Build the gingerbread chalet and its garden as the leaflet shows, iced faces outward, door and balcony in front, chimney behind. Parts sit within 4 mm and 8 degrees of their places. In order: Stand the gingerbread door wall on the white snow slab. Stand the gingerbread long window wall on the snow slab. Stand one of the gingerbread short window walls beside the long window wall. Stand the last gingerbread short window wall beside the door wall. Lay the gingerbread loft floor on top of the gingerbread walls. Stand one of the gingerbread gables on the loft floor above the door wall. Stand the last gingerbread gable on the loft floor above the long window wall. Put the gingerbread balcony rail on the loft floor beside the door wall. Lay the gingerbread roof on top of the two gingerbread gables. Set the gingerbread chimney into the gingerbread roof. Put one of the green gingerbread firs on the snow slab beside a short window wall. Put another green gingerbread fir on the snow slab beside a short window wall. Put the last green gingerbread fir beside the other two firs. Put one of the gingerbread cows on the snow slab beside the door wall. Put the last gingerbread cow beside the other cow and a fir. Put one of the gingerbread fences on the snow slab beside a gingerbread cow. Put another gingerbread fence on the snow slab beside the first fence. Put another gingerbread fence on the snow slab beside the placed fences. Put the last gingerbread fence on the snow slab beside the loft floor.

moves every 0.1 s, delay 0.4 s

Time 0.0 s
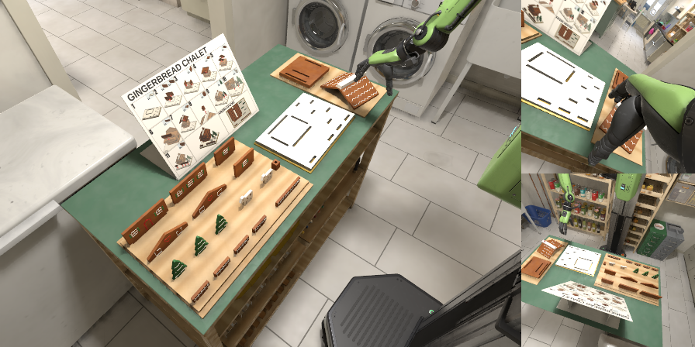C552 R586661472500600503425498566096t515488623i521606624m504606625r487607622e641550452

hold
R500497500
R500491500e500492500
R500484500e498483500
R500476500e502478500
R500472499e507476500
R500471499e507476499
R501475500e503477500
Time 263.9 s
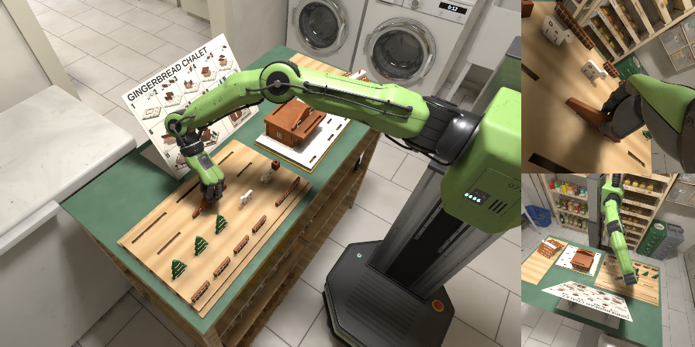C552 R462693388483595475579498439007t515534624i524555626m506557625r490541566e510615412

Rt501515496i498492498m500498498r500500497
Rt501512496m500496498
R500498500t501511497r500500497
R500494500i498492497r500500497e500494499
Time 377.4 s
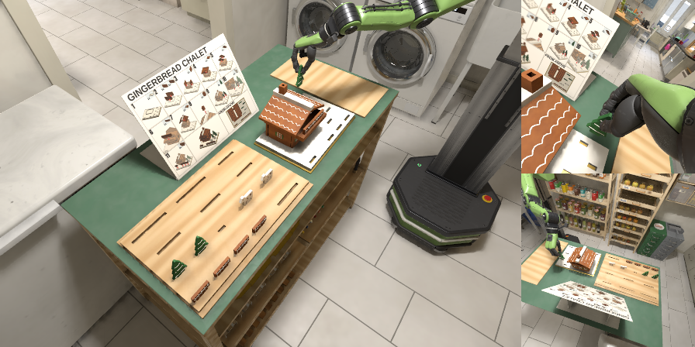C552 R531664497489599494416494554004t515536625i523556625m507554625r490543556e626627520

R500521500e500521500
R500519500e500521500
R500517500e499520500
R500512500e499516500
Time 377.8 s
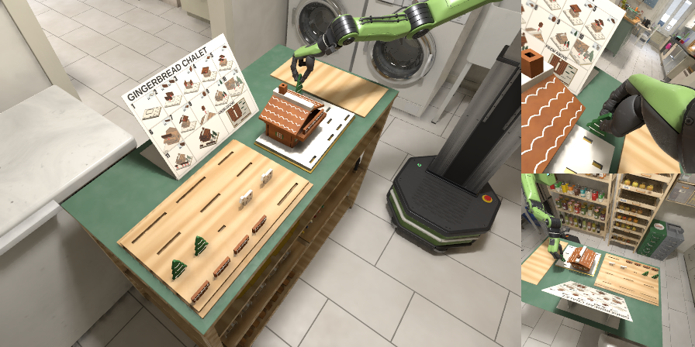C552 R530672496489599494416494554004t515536625i523556625m507554625r490543556e626636519

R501506500e500509500
hold
R501500500
hold
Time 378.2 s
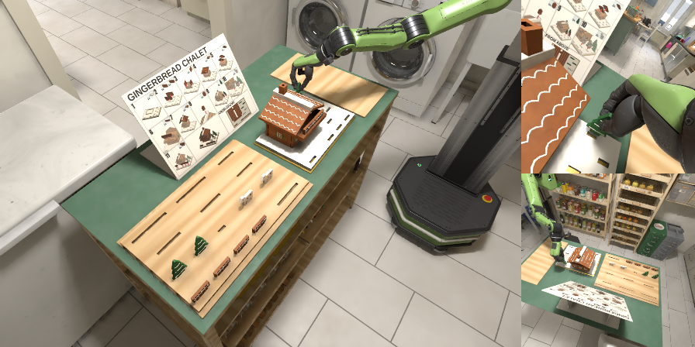C552 R530681497489599494416494554004t515536625i523556625m507554625r490543556e625645520

hold
R500501499
R500502499
hold
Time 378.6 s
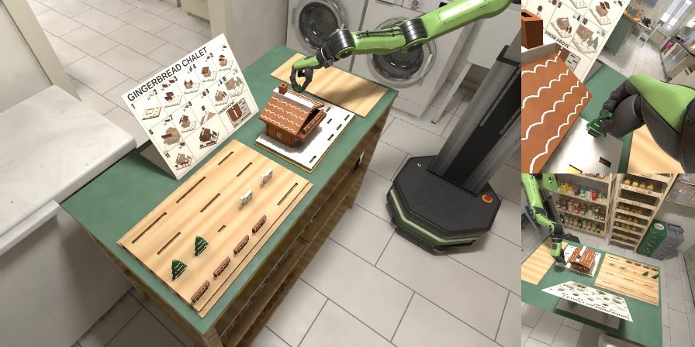C552 R531682497489599495416494554004t515536625i523556625m507554625r490543556e625647520

R501502500500499500500
R501502500
hold
R500500499500500500500
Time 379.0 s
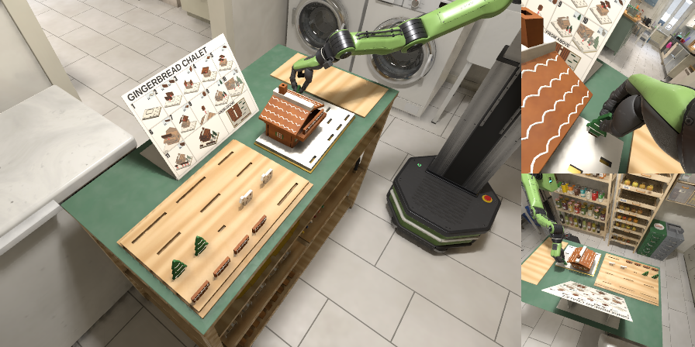C552 R531683496489599494416494554004t515536625i523556625m507554625r490543556e625647519

hold
hold
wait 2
R500501500
R500502500
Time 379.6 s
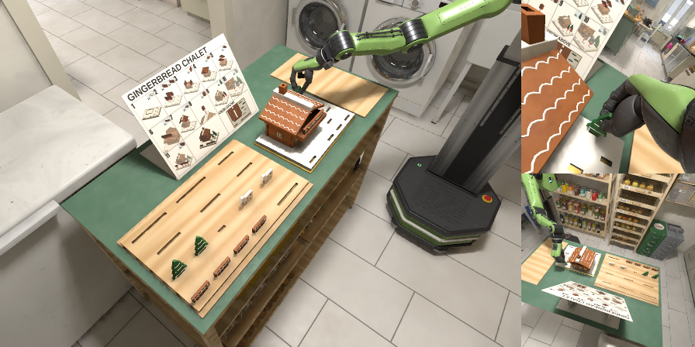C552 R531684496489599495416494554004t515536625i523556625m507554625r490543556e626648519

R501503500e500504501
R501503500e500506501
R500504500e500505500
R500504500e500504500
R500504500e500504500
R500504500e500504500
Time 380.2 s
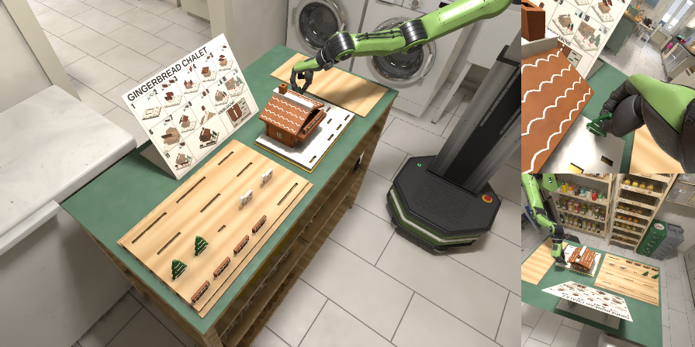C552 R531685496489599495416494554004t515536625i523556625m507554625r490543556e626648519

R500504500e500504500
R500503500e500504500
R500502500
R500501500
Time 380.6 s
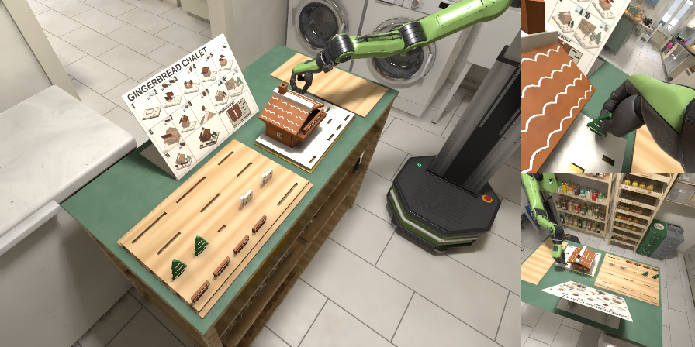C552 R531686496489599495416494554004t515536625i523556625m507554625r490543556e626651520

hold
hold
hold
R501501499
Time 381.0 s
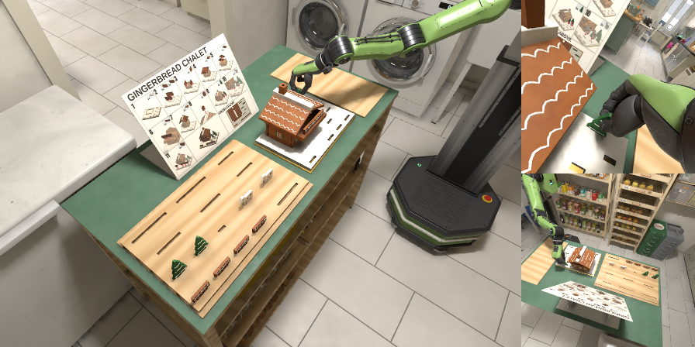C552 R531688496489599495416494554004t515536625i523556625m507554625r490543556e625652520

R501502499
R500502500e500503500
R500500500e500500500
hold
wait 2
